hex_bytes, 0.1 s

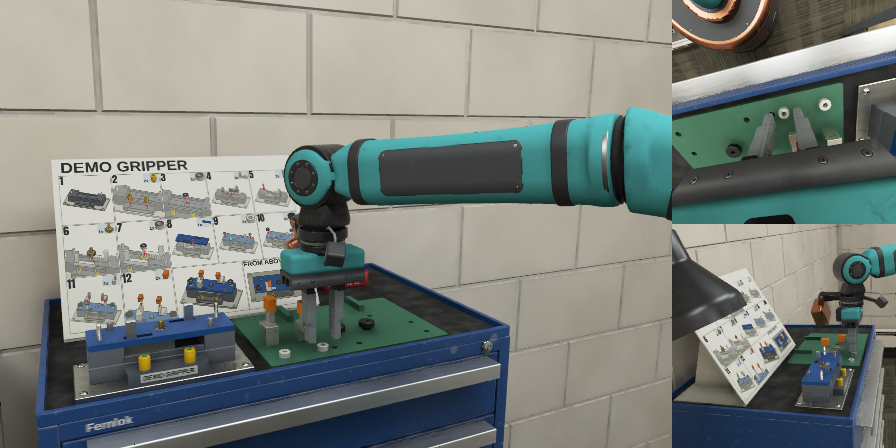R -17 296 777, 0 100 0, -90 0 -43, 27. Camera 323, 0 18 98, 100 -1 0

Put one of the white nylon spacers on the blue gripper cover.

80180082A800800800C63
